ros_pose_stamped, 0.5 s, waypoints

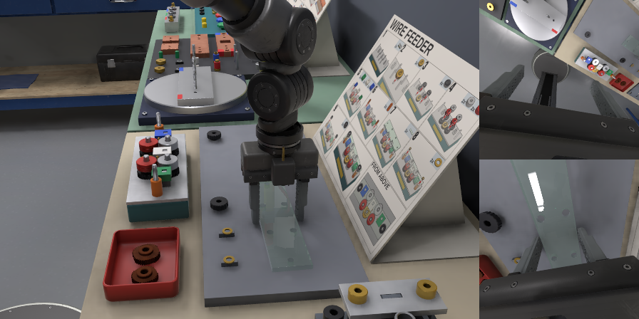R 512 -476 31, 0 0 -100, 96 -28 0, 60. L 457 -10 447, 0 0 -100, 0 -100 0, 110. Camera 196 -1110 504, 33 82 -47, 93 -38 -2
right_pose: {position: {x: 0.5118, y: -0.4762, z: 0.0314}, orientation: {x: -0.799, y: -0.602, z: 0.002, w: 0.001}}
right_gripper: {position: 0.0598}
left_pose: {position: {x: 0.4572, y: -0.0101, z: 0.4470}, orientation: {x: -1.000, y: 0.000, z: 0.000, w: 0.000}}
left_gripper: {position: 0.1100}

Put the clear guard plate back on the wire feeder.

right_pose: {position: {x: 0.5119, y: -0.4765, z: 0.0387}, orientation: {x: -0.799, y: -0.601, z: 0.001, w: 0.001}}
right_gripper: {position: 0.0516}
left_pose: {position: {x: 0.4571, y: -0.0098, z: 0.4470}, orientation: {x: -1.000, y: 0.000, z: 0.000, w: 0.000}}
